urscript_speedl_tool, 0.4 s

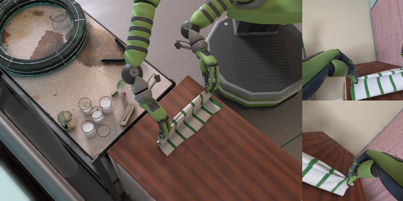R -13 1288 513, 13 90 -42, 56 -41 -71, 0, tips 15 29 146, 23 44 143, 7 43 145. L 166 1290 699, 5 64 -76, -59 63 50, 0, tips 15 -33 146, 24 -46 145, 6 -46 144. Camera 2131, -4 89 45, 100 4 0

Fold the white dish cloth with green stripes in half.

speedl(in_tool([-0.008, -0.136, 0.034, -0.18, 0.03, 0.05]), a=5) # right
rq_move(255) # right
set_thumb([0.000, 0.000, 0.000]) # right
set_index([0.000, 0.000, 0.000]) # right
set_middle([0.000, 0.000, 0.000]) # right
speedl(in_tool([-0.005, 0.137, -0.007, -0.10, 0.14, 0.07]), a=5) # left
rq_move(255) # left
set_thumb([0.000, 0.000, 0.000]) # left
set_index([0.000, 0.000, 0.000]) # left
set_middle([0.000, 0.000, 0.000]) # left
